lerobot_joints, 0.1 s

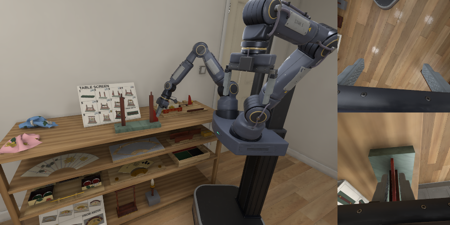R joints -20 44 -31 103 38 16 -58, 558 -190 84, 40 14 -91, -34 94 -1, 19. L joints -16 -15 -33 84 -28 101 21, 260 459 415, 0 0 -100, -71 71 0, 110. Torso joints 590. Base. Camera 502 954 544, -2 -93 -36, -100 1 3
{"right_j1.pos": -19.9, "right_j2.pos": 44.0, "right_j3.pos": -30.7, "right_j4.pos": 102.6, "right_j5.pos": 38.0, "right_j6.pos": 16.3, "right_j7.pos": -57.7, "right_grip.pos": 17, "left_j1.pos": -15.6, "left_j2.pos": -14.9, "left_j3.pos": -32.6, "left_j4.pos": 84.2, "left_j5.pos": -27.7, "left_j6.pos": 100.9, "left_j7.pos": 21.3, "left_grip.pos": 100, "t1.pos": 590.4, "forward.pos": 0.0, "left.pos": 0.0, "turn_left.pos": 0.0}

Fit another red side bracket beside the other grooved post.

{"right_j1.pos": -24.9, "right_j2.pos": 38.8, "right_j3.pos": -35.7, "right_j4.pos": 105.6, "right_j5.pos": 35.1, "right_j6.pos": 19.6, "right_j7.pos": -55.1, "right_grip.pos": 17, "left_j1.pos": -15.6, "left_j2.pos": -14.9, "left_j3.pos": -32.6, "left_j4.pos": 84.2, "left_j5.pos": -27.7, "left_j6.pos": 100.9, "left_j7.pos": 21.3, "left_grip.pos": 100, "t1.pos": 590.4, "forward.pos": -0.2, "left.pos": -0.1, "turn_left.pos": 0.0}
